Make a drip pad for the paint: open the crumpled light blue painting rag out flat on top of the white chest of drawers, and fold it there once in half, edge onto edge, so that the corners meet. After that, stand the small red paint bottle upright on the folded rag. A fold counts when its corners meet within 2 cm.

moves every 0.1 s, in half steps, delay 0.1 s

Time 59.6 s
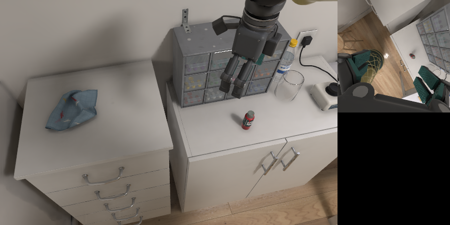C555 R541610355500600500555499584112e587502255

hold
R485504502
R464510508
R439516515
R417522519
R406526519
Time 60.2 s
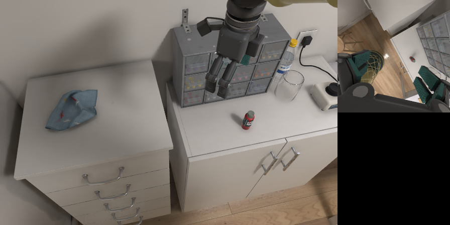C555 R528613357501600500555499584112e579505261

R404526521e433530534
R403524523e433532534
R402526520e437534535
R402526520e439536536
R403526523e441540536
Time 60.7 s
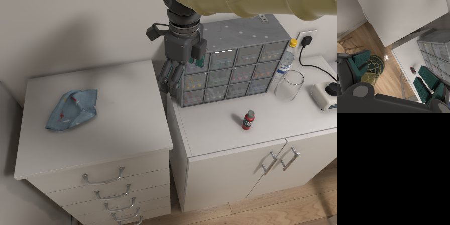C555 R501620364501600500555499584112e560514271

R403526523e441542536
R401526522e443546537
R401526522e443548537
R404526521e443552537
R404524521e445554537
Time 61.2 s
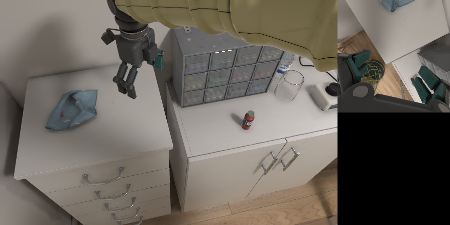C555 R474628370501600500555499584112e543528281

R401526522e446560540
R401526522e448564541
R403526523499500504500e448570541
R403524523e449574543
R408524522
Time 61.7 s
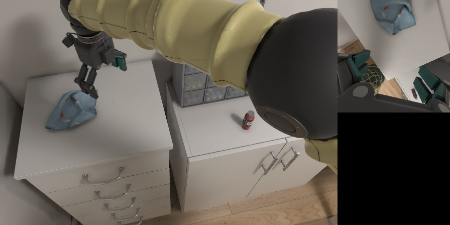C555 R447635376501600499555500584112e528547293

R423522518
R443516514
R466506508
R487500502
hold
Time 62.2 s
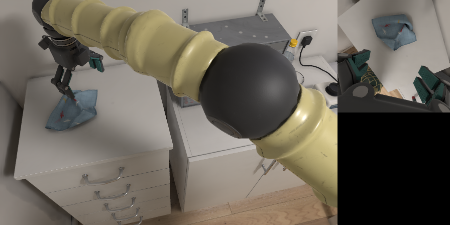C555 R434639379500600499555500584112e522560300

hold
hold
hold
R496504501500508500495
R491508501500518500487
R487516502500526500500
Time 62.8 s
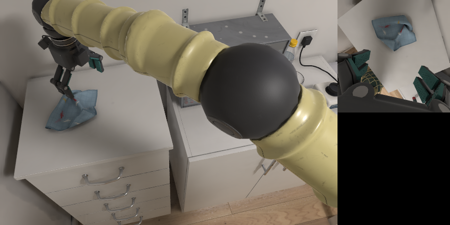C555 R433639379500600500558500581103e521561300

R485520502499530502491
R483520501499532502500
R485518502499534502491
R485520502499536502500
R482520503499534502491
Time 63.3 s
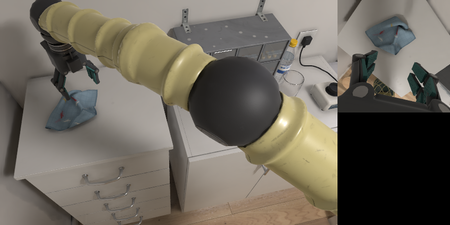C555 R429644380498600499580502560081e518567301

R482520503499534502500
R483522501499534502491
R483520501499534502500
R483520501500534500491
R482520503500534500500
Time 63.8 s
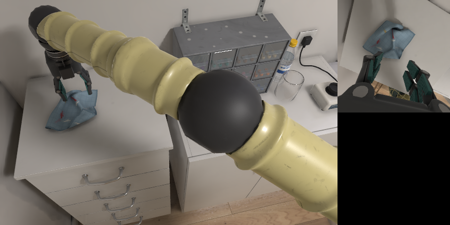C555 R424650381497600500595503530060e514574302

R482520503499534502492
R483522501499534502500
R485520502501534502491
R483520501501534502500
R483520501499536502491
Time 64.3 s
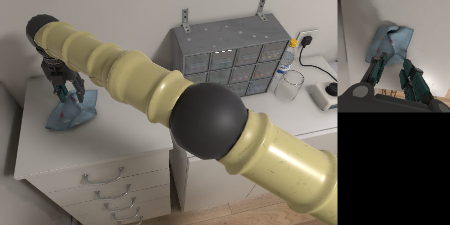C555 R419656381496600501600504497037e512582303

R482520503499536502500e489532501
R482520503499534502492e489534501
R483520501499534502500
R485520502499534502491
R484520504499534502500
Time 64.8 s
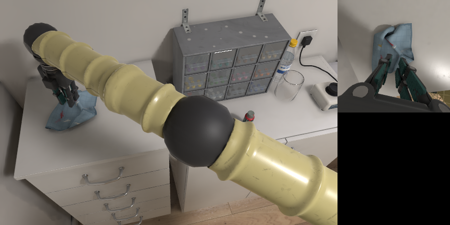C555 R414662382495600502593506464017e509590304

R484522504499534502495
R483520501499534502500
R485522502499530502495
R489532501499522502500
R493546502500514500500
